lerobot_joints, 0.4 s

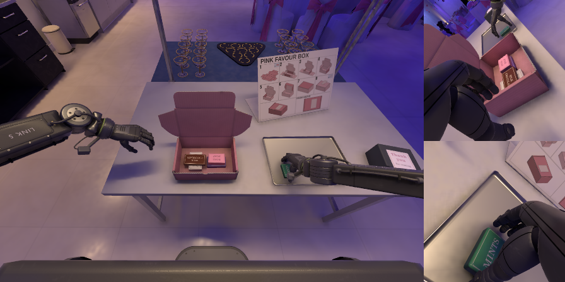R joints 75 70 -120 114 15 -39 88, 442 -307 803, 0 0 -100, 100 3 0, 78, tips 13 -6 105, 18 85 105, 3 85 106, -10 85 102, -23 83 88. L joints 79 71 -98 102 -51 48 107, 454 241 935, 3 -17 -98, -17 97 -17, 44, tips 13 -11 104, 17 -68 105, 4 -68 105, -10 -68 102, -23 -70 92. Torso joints 753. Base. Head 0 53. Camera 127 0 1415, 60 0 -80, 0 -100 0
{"right_j1.pos": 75.2, "right_j2.pos": 69.8, "right_j3.pos": -120.2, "right_j4.pos": 113.6, "right_j5.pos": 14.6, "right_j6.pos": -39.5, "right_j7.pos": 87.8, "right_grip.pos": 97, "right_thumb_x.pos": 12.9, "right_thumb_y.pos": -6.0, "right_thumb_z.pos": 104.6, "right_index_x.pos": 17.6, "right_index_y.pos": 84.6, "right_index_z.pos": 105.5, "right_middle_x.pos": 2.9, "right_middle_y.pos": 84.6, "right_middle_z.pos": 105.8, "right_ring_x.pos": -10.3, "right_ring_y.pos": 84.9, "right_ring_z.pos": 102.3, "right_little_x.pos": -23.2, "right_little_y.pos": 83.4, "right_little_z.pos": 88.2, "left_j1.pos": 78.7, "left_j2.pos": 71.2, "left_j3.pos": -98.0, "left_j4.pos": 102.2, "left_j5.pos": -50.6, "left_j6.pos": 47.5, "left_j7.pos": 106.8, "left_grip.pos": 55, "left_thumb_x.pos": 12.6, "left_thumb_y.pos": -11.4, "left_thumb_z.pos": 104.2, "left_index_x.pos": 17.3, "left_index_y.pos": -67.9, "left_index_z.pos": 104.9, "left_middle_x.pos": 3.6, "left_middle_y.pos": -68.0, "left_middle_z.pos": 105.5, "left_ring_x.pos": -10.3, "left_ring_y.pos": -68.2, "left_ring_z.pos": 102.1, "left_little_x.pos": -23.2, "left_little_y.pos": -69.7, "left_little_z.pos": 92.2, "t1.pos": 752.7, "forward.pos": 0.0, "left.pos": 0.0, "turn_left.pos": 0.0, "pan.pos": 0.0, "tilt.pos": 52.9}

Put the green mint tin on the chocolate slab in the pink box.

{"right_j1.pos": 74.5, "right_j2.pos": 69.4, "right_j3.pos": -120.1, "right_j4.pos": 113.1, "right_j5.pos": 13.9, "right_j6.pos": -39.4, "right_j7.pos": 88.5, "right_grip.pos": 87, "right_thumb_x.pos": 12.9, "right_thumb_y.pos": -2.0, "right_thumb_z.pos": 104.6, "right_index_x.pos": 17.6, "right_index_y.pos": 79.6, "right_index_z.pos": 105.5, "right_middle_x.pos": 2.9, "right_middle_y.pos": 80.6, "right_middle_z.pos": 105.8, "right_ring_x.pos": -10.3, "right_ring_y.pos": 79.9, "right_ring_z.pos": 102.3, "right_little_x.pos": -23.2, "right_little_y.pos": 78.4, "right_little_z.pos": 90.2, "left_j1.pos": 78.7, "left_j2.pos": 71.2, "left_j3.pos": -98.0, "left_j4.pos": 102.2, "left_j5.pos": -50.6, "left_j6.pos": 47.5, "left_j7.pos": 106.8, "left_grip.pos": 55, "left_thumb_x.pos": 12.6, "left_thumb_y.pos": -11.2, "left_thumb_z.pos": 104.2, "left_index_x.pos": 17.2, "left_index_y.pos": -67.9, "left_index_z.pos": 104.9, "left_middle_x.pos": 3.6, "left_middle_y.pos": -68.0, "left_middle_z.pos": 105.4, "left_ring_x.pos": -10.2, "left_ring_y.pos": -68.1, "left_ring_z.pos": 102.0, "left_little_x.pos": -23.4, "left_little_y.pos": -69.1, "left_little_z.pos": 92.1, "t1.pos": 752.7, "forward.pos": -0.1, "left.pos": 0.1, "turn_left.pos": 0.0, "pan.pos": 0.1, "tilt.pos": 52.9}
